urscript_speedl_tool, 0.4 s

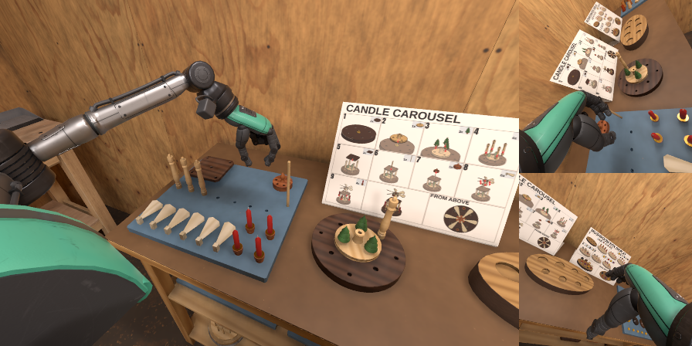R 539 176 -57, 15 97 20, 57 -25 78, 96, tips 15 -12 123, 21 106 124, 4 106 125, -13 107 122, -28 104 102. L -18 307 481, 1 100 2, -99 1 -11, 29, tips 15 -25 125, 24 -69 125, 6 -69 125, -10 -40 66, -21 -39 59. Base. Head 36 32. Camera 508, -3 58 81, 100 5 0

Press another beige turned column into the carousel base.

speedl(in_tool([0.000, 0.000, 0.000, 0.00, 0.00, 0.00]), a=5) # right
rq_move(0) # right
set_thumb([0.000, 0.000, 0.000]) # right
set_index([0.000, 0.000, 0.000]) # right
set_middle([0.000, 0.000, 0.000]) # right
set_ring([0.000, 0.000, 0.000]) # right
set_little([0.000, 0.000, 0.000]) # right
speedl(in_tool([-0.138, 0.241, 0.029, -0.01, 0.01, 0.00]), a=5) # left
rq_move(178) # left
set_thumb([0.000, 0.000, 0.000]) # left
set_index([0.000, 0.000, 0.000]) # left
set_middle([0.000, 0.000, 0.000]) # left
set_ring([0.000, 0.000, 0.000]) # left
set_little([0.000, 0.000, 0.000]) # left
set_base([0.000, 0.000, 0.000])
set_head([0.00, 0.00])
